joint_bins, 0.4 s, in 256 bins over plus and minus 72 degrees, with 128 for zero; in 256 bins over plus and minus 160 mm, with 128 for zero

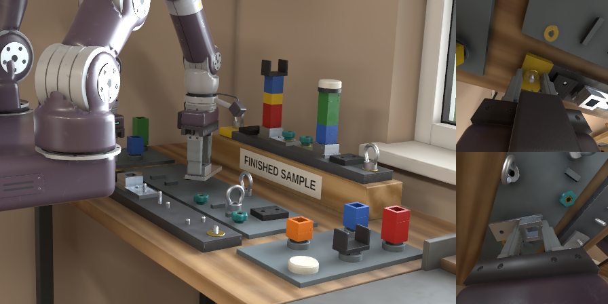R joints -33 41 12 88 0 39 86, 438 56 65, 0 0 -100, -80 -61 0, 40. L joints 14 11 41 118 1 9 -5, 309 251 33, 0 0 -100, 16 -99 0, 39. Torso joints 650. Base. Camera -398 -1258 448, 56 80 -22, 83 -56 4

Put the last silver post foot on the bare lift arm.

131 108 135 151 128 118 98 80 128 128 128 129 125 127 132 125 128 128 128 128
